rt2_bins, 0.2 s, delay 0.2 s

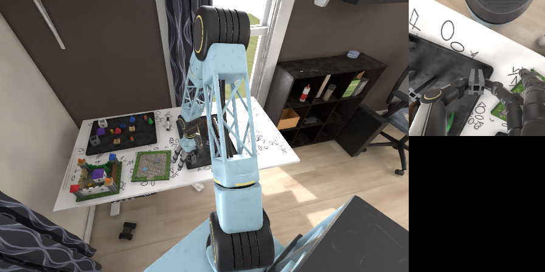R 564 -194 73, 0 0 -100, 7 100 0, 22, tips 0 -25 175, 30 98 175, 0 20 177, -30 98 175. Base. Camera 4 154 923, 55 -43 -72, -62 -79 0

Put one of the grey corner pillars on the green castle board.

0 147 145 136 128 129 145 242 128 128 128 128 128 128 128 128 128 128 128 128 128 128 128
